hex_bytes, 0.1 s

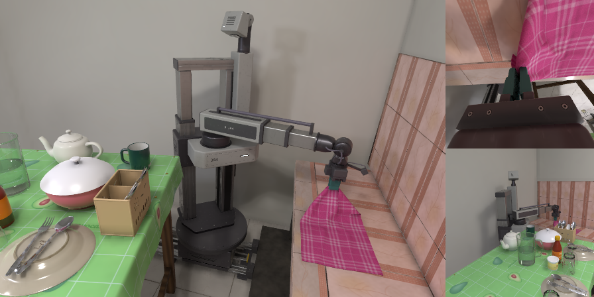R 491 605 969, 0 100 1, -15 1 -99, 6. Base. Camera 729, 1 41 91, 100 -3 0

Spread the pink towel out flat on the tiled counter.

800800800800800800EFC800800800
